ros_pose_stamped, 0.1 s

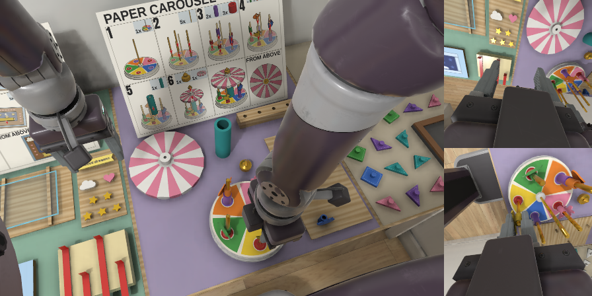R 276 -12 932, 0 1 -100, 100 -1 0, 15. L 464 235 1011, 0 0 -100, 0 -100 0, 66. Base. Camera 149 109 1469, 49 -16 -86, -31 -95 0
right_pose: {position: {x: 0.2760, y: -0.0119, z: 0.9317}, orientation: {x: -0.710, y: -0.704, z: -0.005, w: 0.004}}
right_gripper: {position: 0.0153}
left_pose: {position: {x: 0.4643, y: 0.2346, z: 1.0107}, orientation: {x: 1.000, y: 0.001, z: -0.002, w: 0.002}}
left_gripper: {position: 0.0662}
base: {forward: 0.0000, left: 0.0000, turn_left: 0.000}

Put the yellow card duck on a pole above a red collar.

right_pose: {position: {x: 0.2769, y: -0.0113, z: 0.9260}, orientation: {x: -0.710, y: -0.705, z: -0.006, w: 0.004}}
right_gripper: {position: 0.0104}
left_pose: {position: {x: 0.4642, y: 0.2348, z: 1.0107}, orientation: {x: 1.000, y: 0.001, z: -0.002, w: 0.002}}
base: {forward: 0.0001, left: 0.0000, turn_left: 0.000}
